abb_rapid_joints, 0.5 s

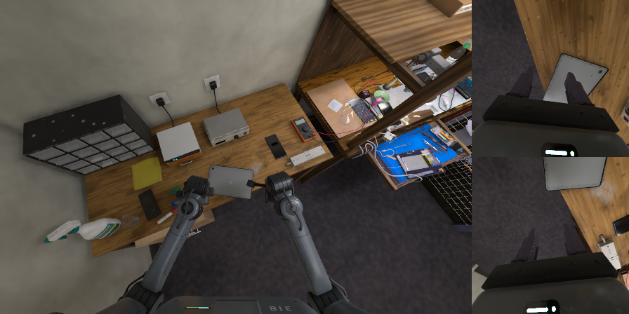R joints -11 4 -19 113 0 -101 110, 342 -139 242, -1 0 -100, 100 -1 -1, 50. L joints -11 5 -22 104 10 -92 -77, 343 139 190, 0 0 -100, 100 0 0, 62. Torso joints 627. Base. Camera 216 1 1017, 36 0 -93, 1 -100 0
T_ROB_R: MoveAbsJ [-11.3,3.9,-18.9,112.6,0.4,-100.9,109.6], vmax, fine, tool0;
T_ROB_R: g_MoveTo 49.8;
T_ROB_L: MoveAbsJ [-10.8,4.8,-21.8,104.2,9.8,-92.5,-77.2], vmax, fine, tool0;
T_ROB_L: g_MoveTo 61.9;
Set_torso [626.9];
Set_base [0.0,0.0,0.0];

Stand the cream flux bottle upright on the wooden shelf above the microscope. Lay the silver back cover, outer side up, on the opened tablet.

T_ROB_R: MoveAbsJ [-11.3,3.9,-18.8,112.6,0.4,-101.0,109.4], vmax, fine, tool0;
T_ROB_L: MoveAbsJ [-10.8,4.7,-22.0,104.1,9.8,-92.5,-77.1], vmax, fine, tool0;
Set_base [0.3,38.2,-0.6];
